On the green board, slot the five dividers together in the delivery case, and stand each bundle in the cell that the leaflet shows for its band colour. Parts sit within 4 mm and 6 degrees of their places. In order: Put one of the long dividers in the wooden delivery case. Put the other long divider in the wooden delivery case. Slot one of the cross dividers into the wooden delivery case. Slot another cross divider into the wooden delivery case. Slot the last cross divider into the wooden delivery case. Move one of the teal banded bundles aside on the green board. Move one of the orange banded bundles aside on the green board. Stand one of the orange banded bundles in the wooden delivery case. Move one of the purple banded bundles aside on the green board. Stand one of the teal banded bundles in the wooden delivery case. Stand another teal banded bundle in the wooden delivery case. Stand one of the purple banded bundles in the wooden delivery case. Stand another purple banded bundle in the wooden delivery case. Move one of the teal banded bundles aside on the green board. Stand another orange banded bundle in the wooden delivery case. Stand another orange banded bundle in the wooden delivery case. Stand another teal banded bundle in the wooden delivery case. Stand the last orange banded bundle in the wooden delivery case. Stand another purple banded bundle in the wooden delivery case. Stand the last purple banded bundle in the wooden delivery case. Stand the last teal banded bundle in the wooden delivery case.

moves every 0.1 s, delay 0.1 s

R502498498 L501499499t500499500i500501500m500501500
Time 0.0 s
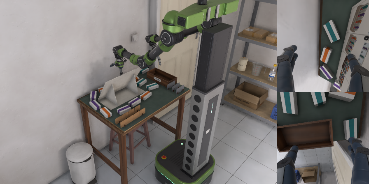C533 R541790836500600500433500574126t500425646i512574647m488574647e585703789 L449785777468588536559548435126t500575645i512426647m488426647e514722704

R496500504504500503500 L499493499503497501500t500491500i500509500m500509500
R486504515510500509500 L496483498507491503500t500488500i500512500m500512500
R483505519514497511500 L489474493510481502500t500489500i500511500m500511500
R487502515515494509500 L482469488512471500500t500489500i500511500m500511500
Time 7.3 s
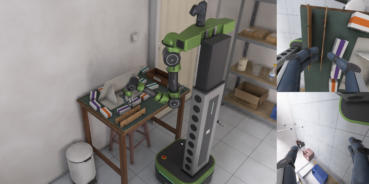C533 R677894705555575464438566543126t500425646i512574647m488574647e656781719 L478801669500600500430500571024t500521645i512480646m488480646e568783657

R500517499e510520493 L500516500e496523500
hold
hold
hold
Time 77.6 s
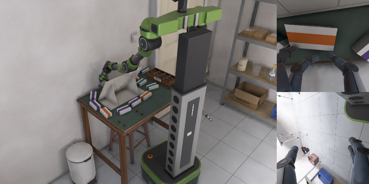C533 R645867694550575458444566550126t500425646i512574647m488574647e629755708 L418824771497599512415504448042t500515646i512427642m488486647e483735710

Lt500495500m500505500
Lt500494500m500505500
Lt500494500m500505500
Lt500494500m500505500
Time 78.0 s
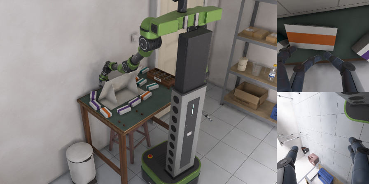C533 R645867694550575458444566550126t500425646i512574647m488574647e629755708 L418824771497599512415504448033t500509646i512427642m488491647e483735710

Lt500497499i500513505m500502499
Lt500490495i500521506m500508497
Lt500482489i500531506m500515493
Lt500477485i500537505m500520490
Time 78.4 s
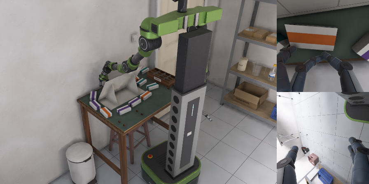C533 R646867694550575458444566550126t500425646i512574647m488574647e629755708 L418824771497599512415504448022t500501643i512428643m488496646e483735710

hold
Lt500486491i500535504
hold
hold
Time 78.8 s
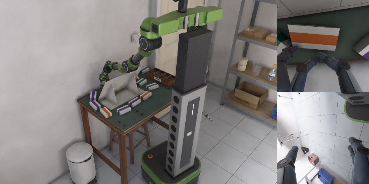C533 R646867694550575457443566550126t500425646i512574647m488574647e629755708 L419824772498599512414504448012t500494639i512432644m488497645e483735710

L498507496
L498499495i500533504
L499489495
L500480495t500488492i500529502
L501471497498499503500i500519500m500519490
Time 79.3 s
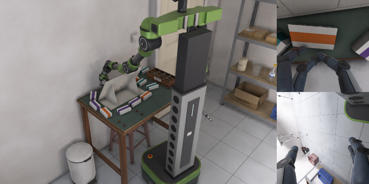C533 R645867694550575457444566550126t500425646i512574647m488574647e629755708 L418822771496599511415502448000t500494639i512460648m488497645e484738708

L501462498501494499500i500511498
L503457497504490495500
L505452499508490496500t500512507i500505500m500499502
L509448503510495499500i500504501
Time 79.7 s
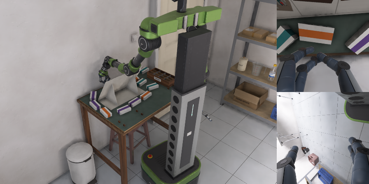C533 R645867694550575457444566550126t500425646i512574647m488574647e629755708 L419808770497599514420506441000t500495640i512470646m488497645e486741705

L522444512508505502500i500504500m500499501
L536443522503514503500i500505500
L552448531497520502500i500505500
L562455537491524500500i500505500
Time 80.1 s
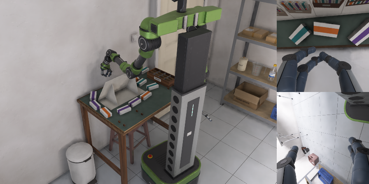C533 R645867694550575457444566550126t500425646i512574647m488574647e629755708 L428790776497598520414507450000t500500643i512475646m488497647e492744702

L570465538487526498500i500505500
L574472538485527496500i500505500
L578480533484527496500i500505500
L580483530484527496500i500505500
